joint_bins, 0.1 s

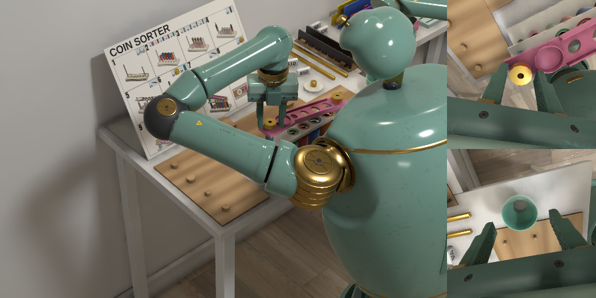R joints 110 77 -87 121 -125 117 95, 442 -359 83, 0 0 -100, -100 0 0, 75. L joints 121 36 -75 129 158 -124 -77, 369 118 181, -1 0 -100, -61 -79 0, 37. Torso joints 182. Base. Camera -605 1068 1241, 59 -49 -64, -64 -77 0

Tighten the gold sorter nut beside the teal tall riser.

128 128 128 128 128 128 128 173 137 129 118 128 125 139 159 86 128 128 128 128
